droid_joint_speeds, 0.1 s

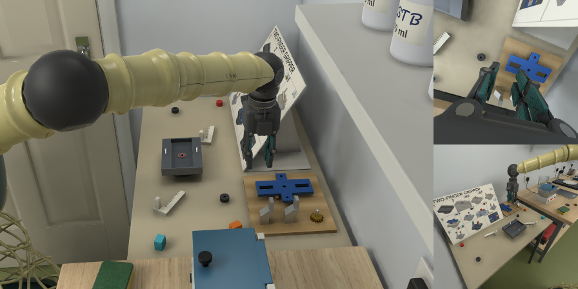R joints 125 28 48 86 -56 -71 -47, 841 -168 83, -1 1 -100, 100 -5 -1, 36. Torso joints 554. Camera 578 -1078 774, 14 81 -57, 98 -18 0

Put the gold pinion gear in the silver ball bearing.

[-0.19, -0.03, 0.01, -0.60, 0.06, -0.16, -0.55, 0.68, -0.002]
